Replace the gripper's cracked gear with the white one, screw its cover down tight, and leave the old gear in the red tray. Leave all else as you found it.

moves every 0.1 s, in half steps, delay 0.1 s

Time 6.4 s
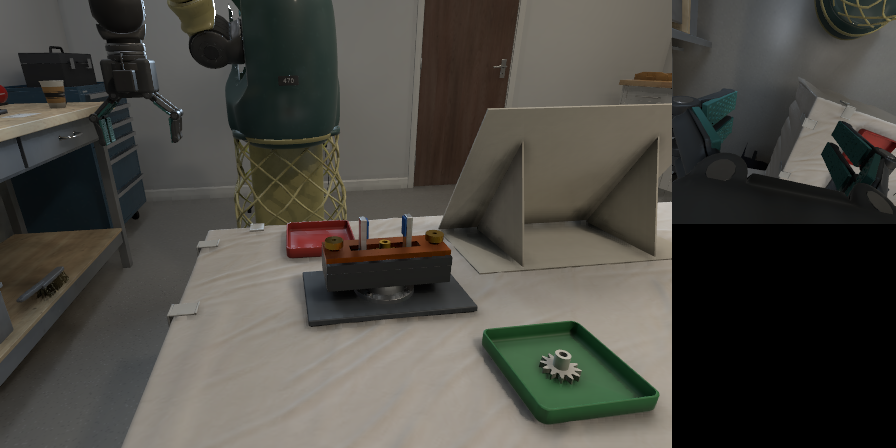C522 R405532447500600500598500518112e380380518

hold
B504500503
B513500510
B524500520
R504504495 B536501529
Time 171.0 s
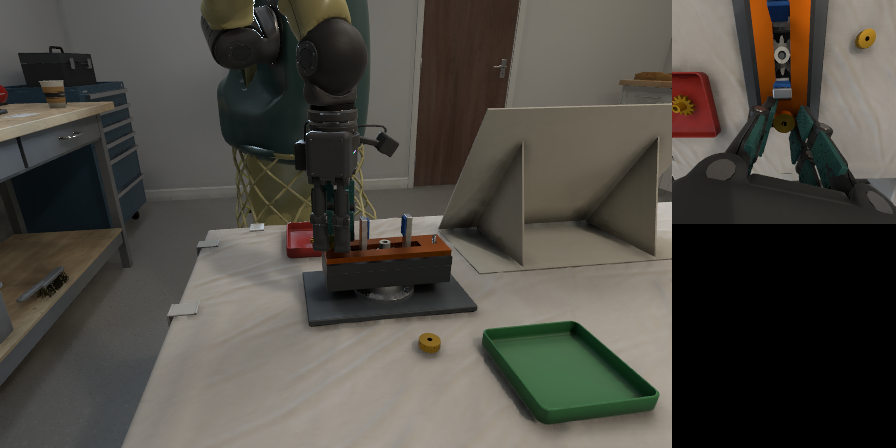C522 R497554385500600500498500400028e455392429

R500500500500400500500e430520473
R503500500500398500500
R500500500500398500500e425528469
R500498500500398500500
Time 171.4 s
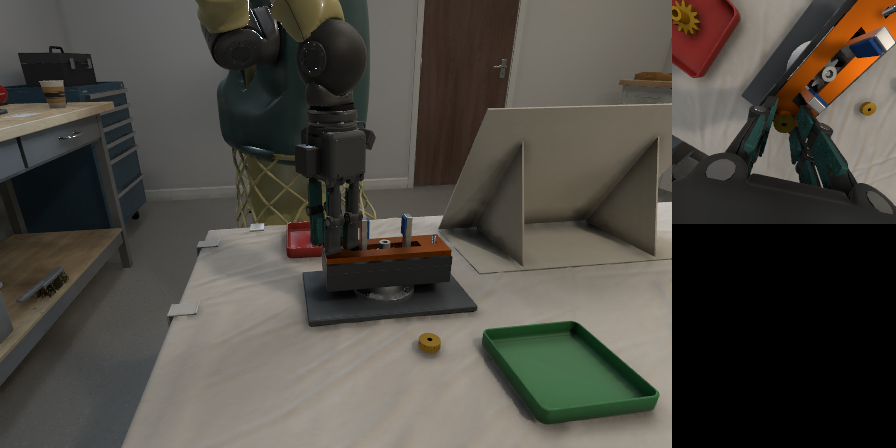C522 R497554385500600500562500421028e444396425

R500498500500396500500e424536472
R501500502500398500500
R501500502500398500500e433542474
R500500500500398500500
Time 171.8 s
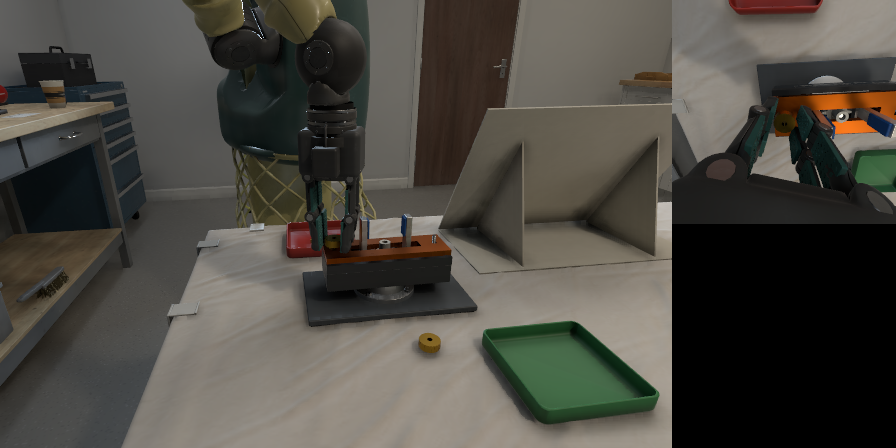C522 R497554385500600500600500499028e424406417

R500500500500398500500e442544480
R501502502500398500500
R501500502500398500500e452542484
R503498500500398500500
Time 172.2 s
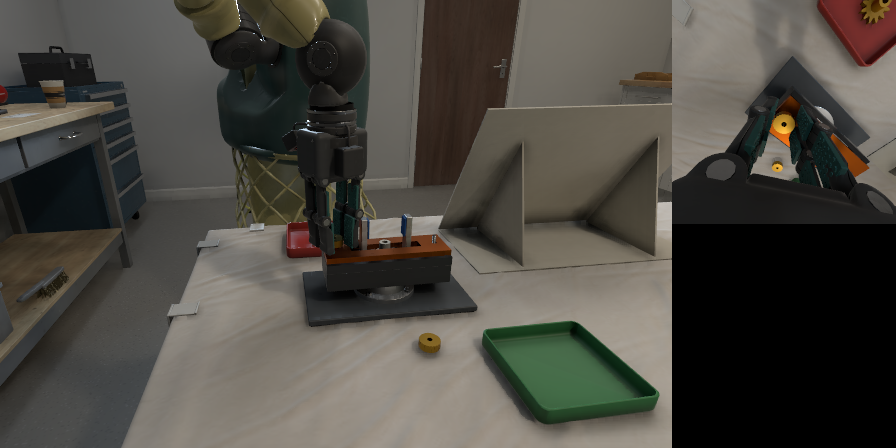C522 R496554385500600500571500570028e413415413

R500500500500398500500e461538486
R500500500500396500500
R500500500500396500500e469534490
R501500502500396500500
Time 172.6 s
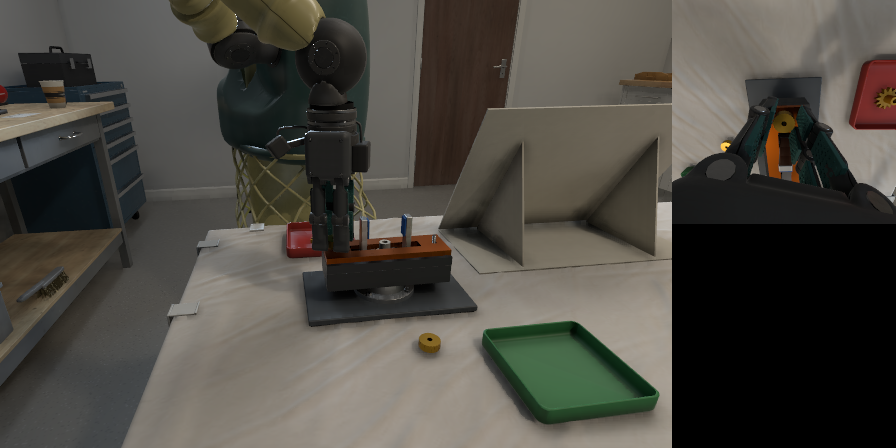C522 R496554385500600500499500600028e405423410

R501498502500398500500e473532492
R501498502500398500500
R500498500500396500500e477528494
R500498500500398500500
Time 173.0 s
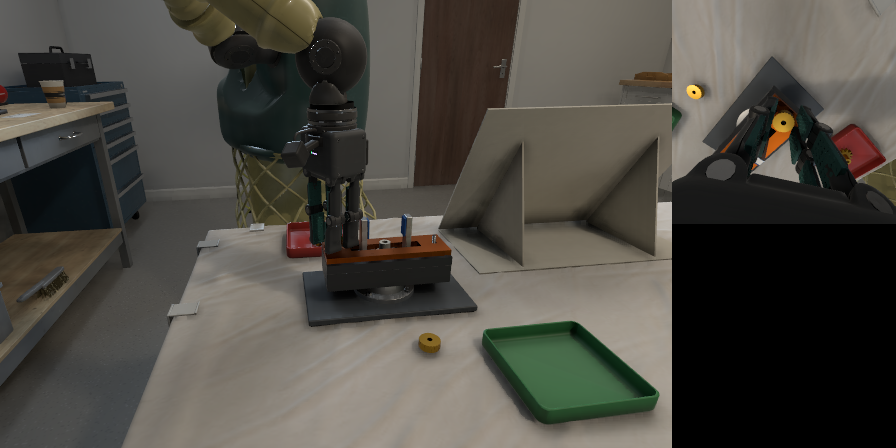C522 R496554385500600500436500577028e401427409

R500500500500398500500e482526495
R501500502500396500500
R501500502500396500500e485522496
R501498502500398500500
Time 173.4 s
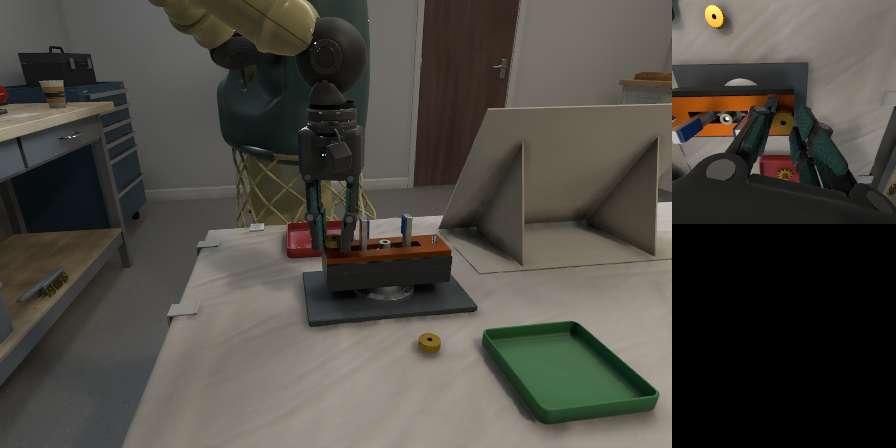C522 R496553385500600500400500508028e397433408

R500500500500398500500e485522496
R500500500500396500500
R500502500500398500500e482528495
R503500500500416500500e482532495
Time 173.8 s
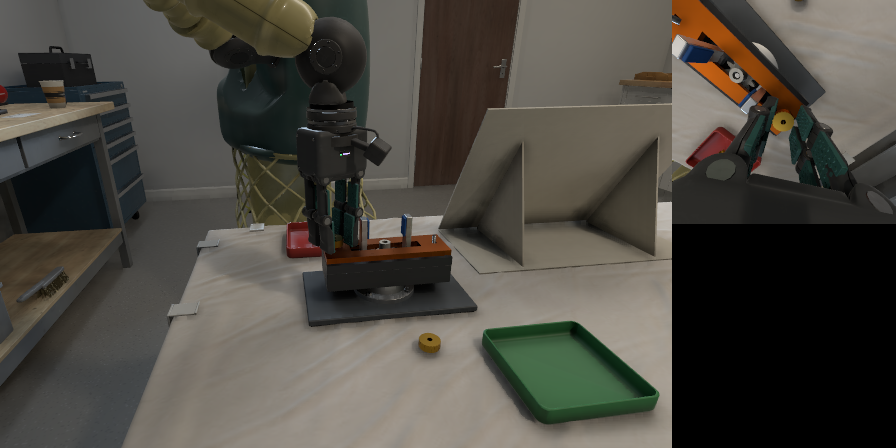C522 R497554385500600500431500427028e393439407

R501500502500438500500
R501498502500464500500
R501498502500486500500
hold
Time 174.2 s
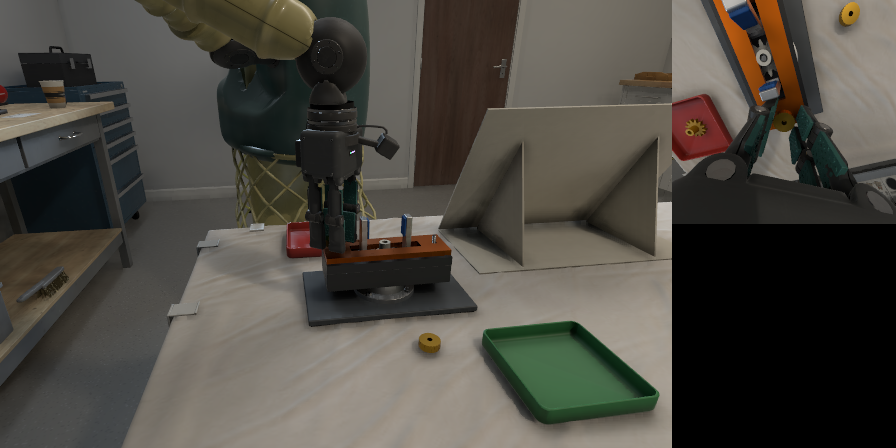C522 R497553385500600500457500410028e392441407

hold
hold
hold
R501498502500500500485
hold
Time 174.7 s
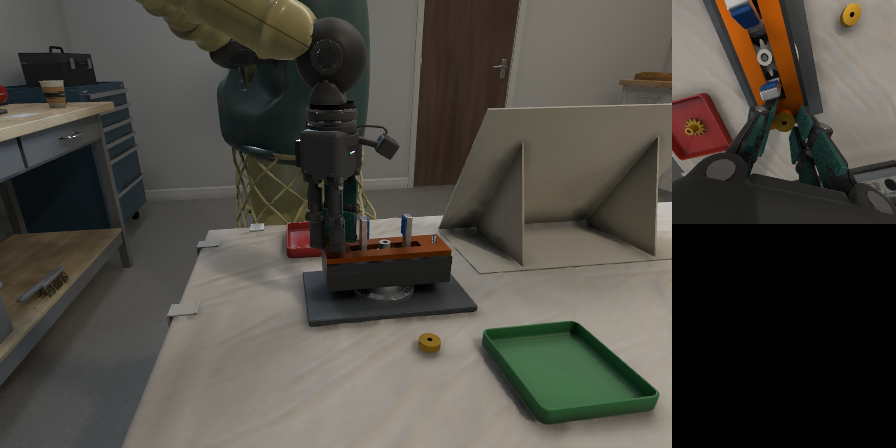C522 R497554385500600500457500410027e392441407

hold
hold
R500500500500508500500
R500498500500530500500e500500500
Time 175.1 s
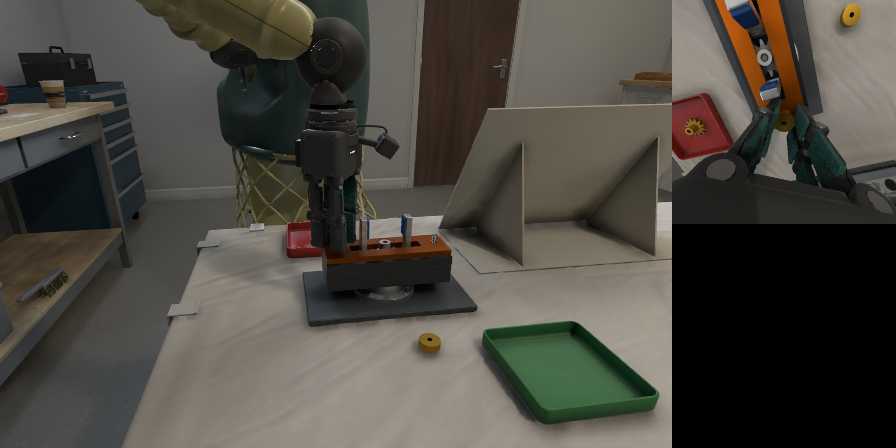C522 R497554385500600500456500410021e392441407

R500498500500554500500
R500500500500580500500e504490502
R500500500500596500500
R500500500500602500500e508486501
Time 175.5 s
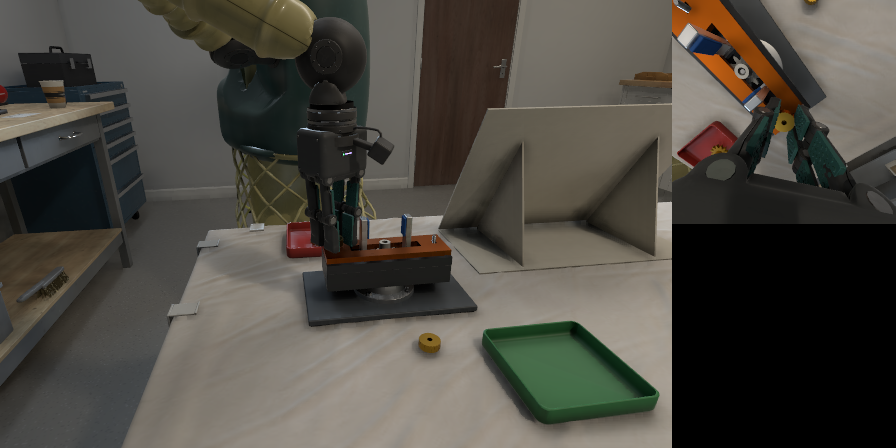C522 R497554385500600500419500441021e392440407

R500500500500604500500
R500498500500604500500e510484503
R500498500500602500500
R500500500500602500500e512482504
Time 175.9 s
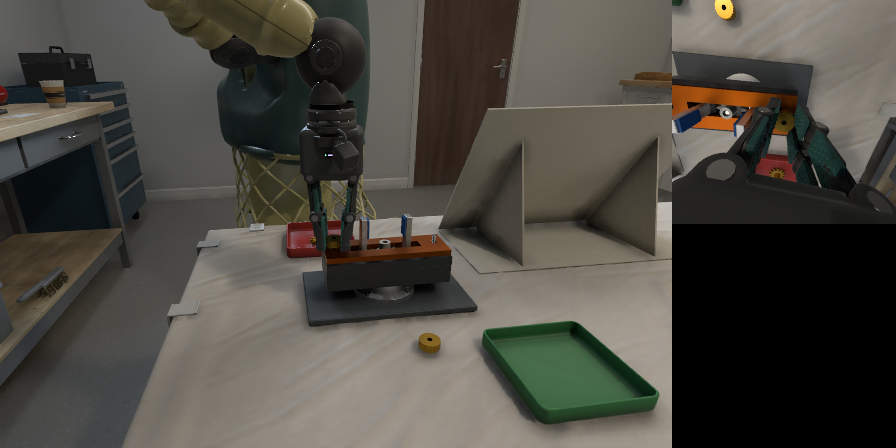C522 R497554385501600500403501526021e395435408

R500500500501604502500e514482502
R500500500501604502500
R500500500500604500500e515476504
R500500500498604501500e517478503
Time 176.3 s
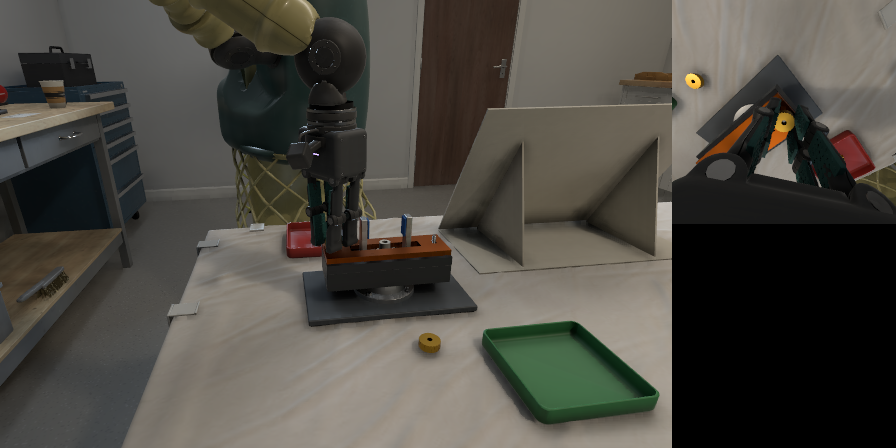C522 R497554385501600500451500587021e398431409

R500500500501604502500
R500500500501602502500e523474506
R500500500500602503500
R500498500500604500500e525470507
